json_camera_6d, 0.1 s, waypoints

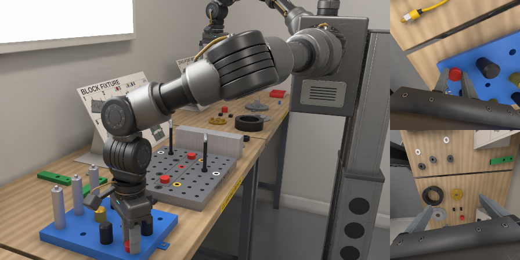R 87 -305 1563, -3 95 32, -97 -10 22, 110. L -137 243 762, -2 95 31, -53 -28 80, 29. Base. Camera 514, 3 -95 -32
{"right": {"position": [0.087, -0.305, 1.563], "rotation": [-0.245, 0.301, -0.922, -0.969, -0.102, 0.224], "gripper": 0.110}, "left": {"position": [-0.137, 0.243, 0.762], "rotation": [-0.847, 0.149, -0.510, -0.531, -0.278, 0.801], "gripper": 0.029}, "base": [0.000, 0.000, 0.000]}

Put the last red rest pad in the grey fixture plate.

{"right": {"position": [0.087, -0.305, 1.563], "rotation": [-0.242, 0.296, -0.924, -0.970, -0.103, 0.221], "gripper": 0.110}, "left": {"position": [-0.137, 0.228, 0.758], "rotation": [-0.842, 0.147, -0.519, -0.538, -0.278, 0.795], "gripper": 0.017}, "base": [0.000, 0.000, 0.000]}
